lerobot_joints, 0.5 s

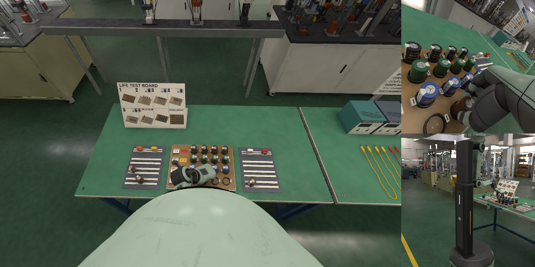R joints -15 -12 105 -35 -83 75, 447 -18 71, 0 0 -100, 51 -86 0, 25, tips 21 34 148, 30 80 150, 7 76 149, -14 52 68. Torso joints 809. Base. Head 0 55. Camera 103 0 978, 57 0 -82, 0 -100 0
{"j1.pos": -15.0, "j2.pos": -11.8, "j3.pos": 105.3, "j4.pos": -35.4, "j5.pos": -83.2, "j6.pos": 75.2, "grip.pos": 22, "thumb_x.pos": 21.3, "thumb_y.pos": 34.0, "thumb_z.pos": 148.5, "index_x.pos": 30.0, "index_y.pos": 79.7, "index_z.pos": 149.7, "middle_x.pos": 7.2, "middle_y.pos": 76.3, "middle_z.pos": 149.4, "ring_x.pos": -13.6, "ring_y.pos": 51.5, "ring_z.pos": 67.6, "t1.pos": 809.0, "forward.pos": 0.0, "left.pos": 0.0, "turn_left.pos": 0.0, "pan.pos": 0.0, "tilt.pos": 55.0}

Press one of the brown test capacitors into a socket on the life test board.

{"j1.pos": -15.7, "j2.pos": -10.4, "j3.pos": 103.1, "j4.pos": -36.1, "j5.pos": -85.6, "j6.pos": 80.0, "grip.pos": 9, "thumb_x.pos": 20.7, "thumb_y.pos": 63.1, "thumb_z.pos": 138.4, "index_x.pos": 28.5, "index_y.pos": 63.9, "index_z.pos": 144.8, "middle_x.pos": 7.4, "middle_y.pos": 64.2, "middle_z.pos": 144.3, "ring_x.pos": -13.6, "ring_y.pos": 51.5, "ring_z.pos": 67.7, "t1.pos": 809.0, "forward.pos": 0.0, "left.pos": 0.0, "turn_left.pos": 0.0, "pan.pos": 0.0, "tilt.pos": 55.0}
